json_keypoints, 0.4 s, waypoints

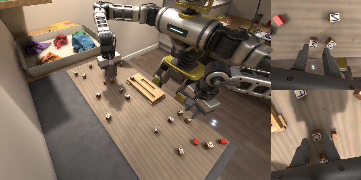R 409 -142 68, 0 1 -100, 99 -13 -1, 32. L 277 277 78, 0 -1 -100, -26 -97 0, 30. Base. Camera 640 348 513, -43 -53 -73, -78 62 2
{"right": {"points": [409.8, -143.2, 188.4, 383.7, -139.2, 68.6, 434.9, -145.8, 68.3]}, "left": {"points": [276.8, 277.7, 198.2, 270.6, 252.9, 78.3, 283.4, 301.4, 78.0]}, "base": [0.0, 0.0, 0.000]}

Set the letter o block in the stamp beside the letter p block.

{"right": {"points": [409.7, -142.9, 189.0, 383.6, -139.1, 69.2, 434.8, -145.7, 68.9]}, "left": {"points": [276.3, 282.5, 187.6, 269.2, 257.5, 67.8, 283.8, 306.3, 67.5]}, "base": [-0.1, -0.1, 0.000]}
